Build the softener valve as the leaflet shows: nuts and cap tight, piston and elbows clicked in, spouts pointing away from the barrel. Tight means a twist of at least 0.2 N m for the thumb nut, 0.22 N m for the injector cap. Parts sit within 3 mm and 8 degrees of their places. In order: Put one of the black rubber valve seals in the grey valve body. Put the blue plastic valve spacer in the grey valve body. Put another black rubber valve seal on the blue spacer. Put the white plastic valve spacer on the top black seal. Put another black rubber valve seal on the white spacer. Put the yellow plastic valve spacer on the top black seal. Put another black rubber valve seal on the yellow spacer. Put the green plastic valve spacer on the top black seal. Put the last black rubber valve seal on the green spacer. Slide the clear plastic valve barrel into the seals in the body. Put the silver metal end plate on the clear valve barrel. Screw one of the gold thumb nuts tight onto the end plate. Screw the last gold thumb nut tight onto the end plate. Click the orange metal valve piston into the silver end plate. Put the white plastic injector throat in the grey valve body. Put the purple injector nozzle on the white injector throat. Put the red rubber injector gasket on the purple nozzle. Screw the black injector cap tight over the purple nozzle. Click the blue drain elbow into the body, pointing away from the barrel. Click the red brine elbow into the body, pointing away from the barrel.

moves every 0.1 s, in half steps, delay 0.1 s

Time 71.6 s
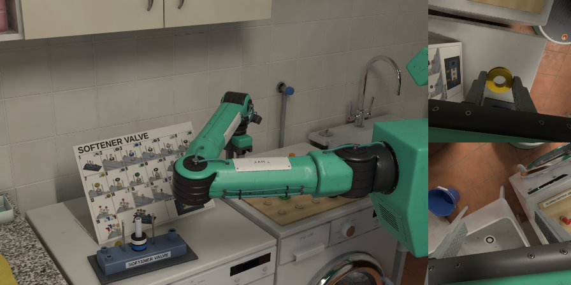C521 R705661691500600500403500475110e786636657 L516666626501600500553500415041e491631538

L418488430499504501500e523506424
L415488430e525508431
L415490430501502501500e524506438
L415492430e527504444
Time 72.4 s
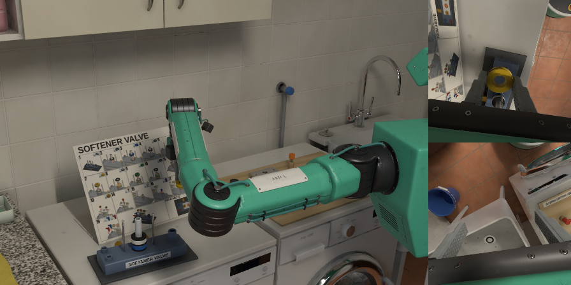C521 R705661691500600500403500475110e786636657 L478663596501600500549500413041e503633509

L416504432500504503500e519468474
L418506433
L426510438501502501500
L445510453
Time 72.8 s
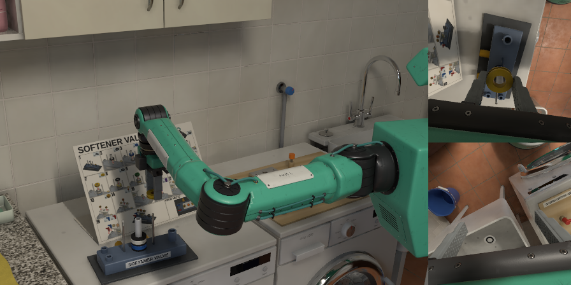C521 R705661691500600500403500475110e786636657 L462664583500600500547500412041e507628502

L468508473
L487502488
hold
hold
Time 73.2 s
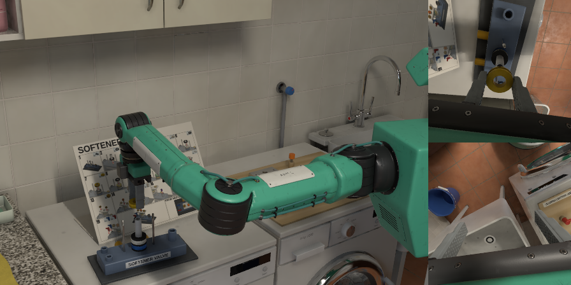C521 R705661691500600500403500475110e786636657 L451666574500600500547500412041e508627501

L503498500
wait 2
L504498498
L506498500
hold
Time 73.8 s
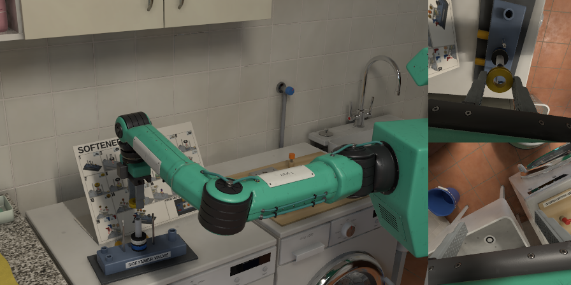C521 R705661691500600500403500475110e786636657 L451666574500600500547500412041e508627501

hold
hold
L503508500
L503520500
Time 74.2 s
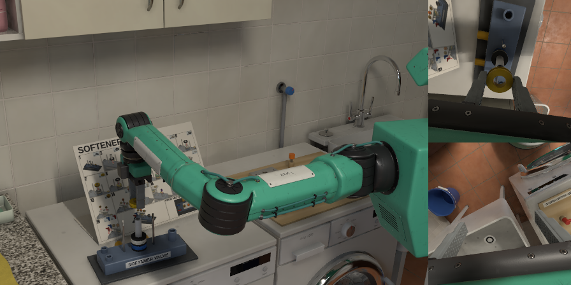C521 R705661691500600500403500475110e786636657 L451666574500600500547500412041e508627501

L504534498e500504500
L503542497e501506499
L501538499e500504500
L503526500e499500501
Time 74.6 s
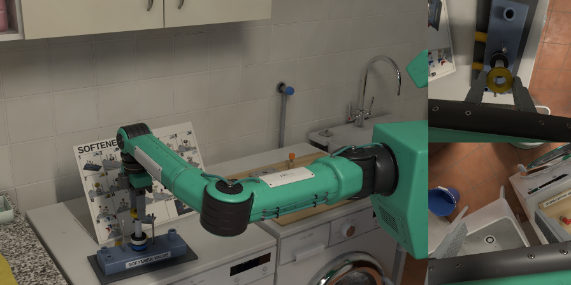C521 R705661691500600500403500475110e785637657 L451674574500600500547500412041e509628500

L503516500e499500501
L503510497e499500501
L501504499e497500503
Le497500503
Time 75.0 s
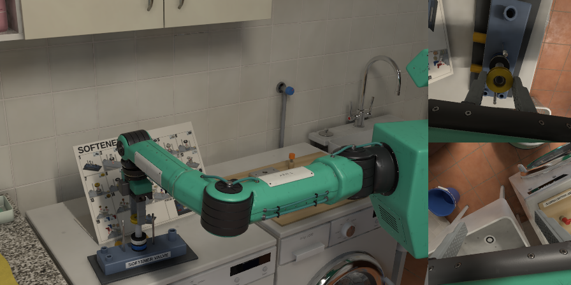C521 R705661691500600500403500475110e785637657 L451679574500600500547500412041e509628500

hold
hold
L504508498
L504522498
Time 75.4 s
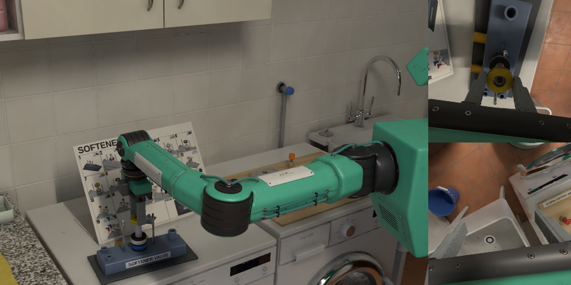C521 R705661691500600500403500475110e786636657 L451679574500600500547500411041e509628500

L501538499
L501546499
L501538499
L501522499500500500517
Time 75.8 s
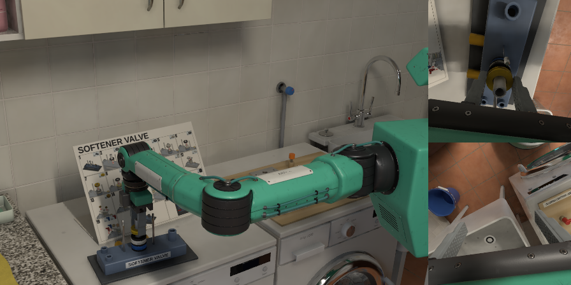C521 R705661691500600500403500475110e786636657 L451688574500600500546500411041e509628500

L501508499e497506503
Le499506501
hold
L503496497
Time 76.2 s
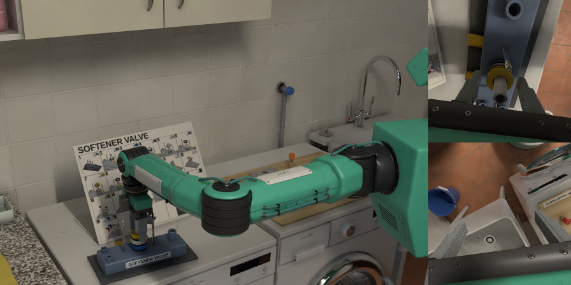C521 R705661691500600500403500475110e786636657 L451690574500600500546500411058e509628500

L504484498
L509470502
L532456518
L558450534e500502500
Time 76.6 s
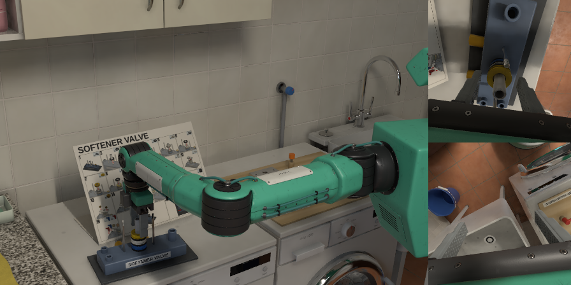C521 R705661691500600500403500475110e786636657 L452686575500600500547500412058e509628500

L577458546e497506503
L587470553e495506506
L590480555
L590488558
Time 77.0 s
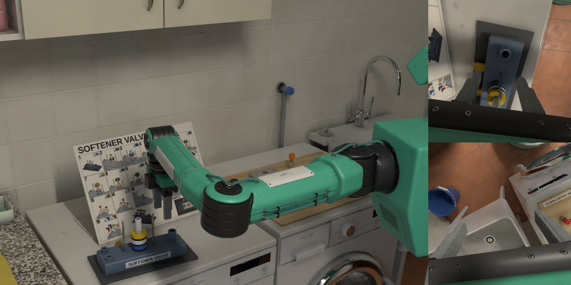C521 R705661691500600500403500475110e786636657 L469678586500600500547500412058e509629500

L592492557
L592496557e477508534
L592498557
L592500557
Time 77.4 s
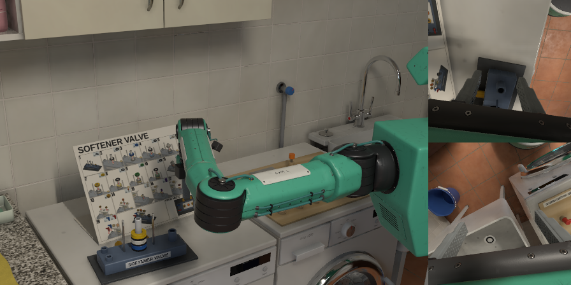C521 R705661691500600500403500475110e786636657 L489677599500600500547500412058e505629505

L592502557
L592504557
L592506557
L590508555499500499500
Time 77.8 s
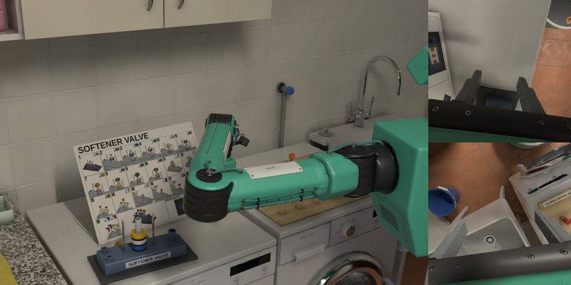C521 R705661691500600500403500475110e786636657 L506678610500600500547500412058e499629517

L590508555
L589508557
L590510558
L590512555
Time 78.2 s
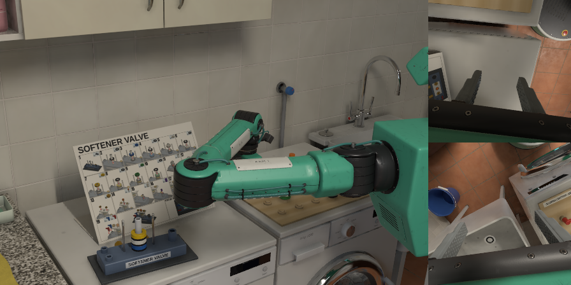C521 R705661691500600500403500475110e786636657 L526680623500600500547500412058e492631536

L590512555
L589514557e496512626
L589514557
L589514557
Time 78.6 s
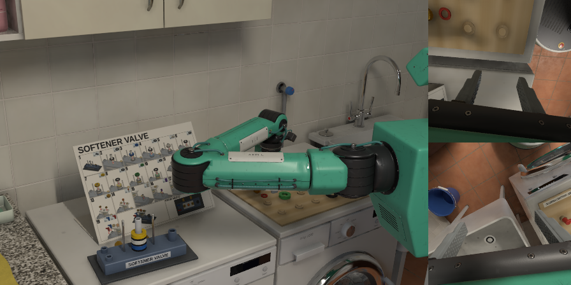C521 R705661691500600500403500475110e786636657 L548684637500600500547500412058e489635562

L589516557
L587518555
L587520555
L587520555
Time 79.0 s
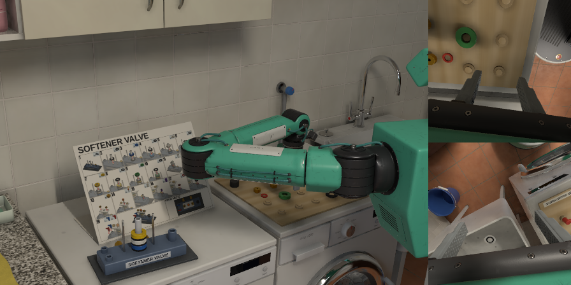C521 R705661691500600500403500475110e786637657 L565687649500600500547500412058e493638589

L587522555
L586524554
L586524554e567514596
L586526554e566512588
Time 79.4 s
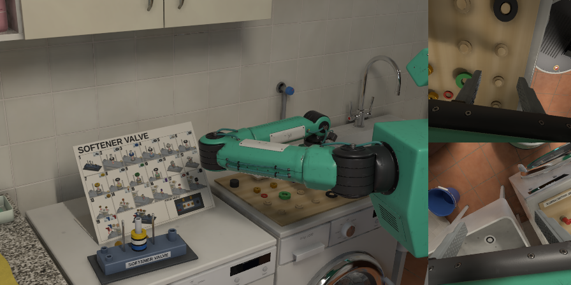C521 R705661691500600500403500475110e786636657 L585692661500600500547500412058e505643613

L582528553
L571528546
L553522534
L531514520
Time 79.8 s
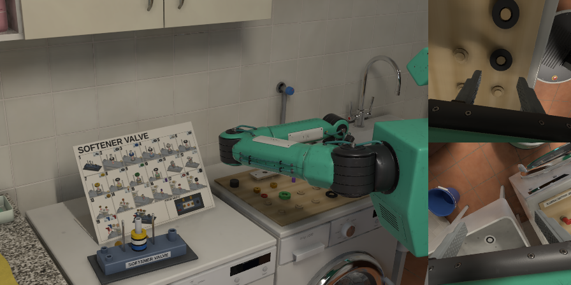C521 R705661691500600500403500475110e786636657 L605699674500600500547500412058e519646631

L512504508
L503500500
hold
hold
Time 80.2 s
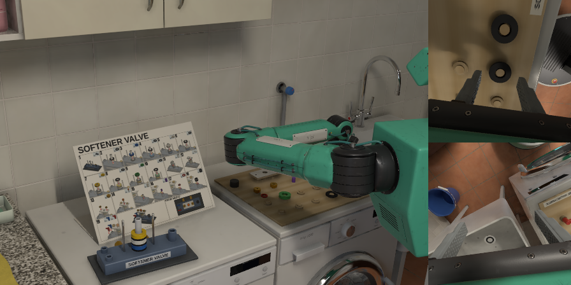C521 R705661691500600500403500475110e786636657 L608701676500600500547500412058e523648634

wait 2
L496498496
hold
L496498496
hold
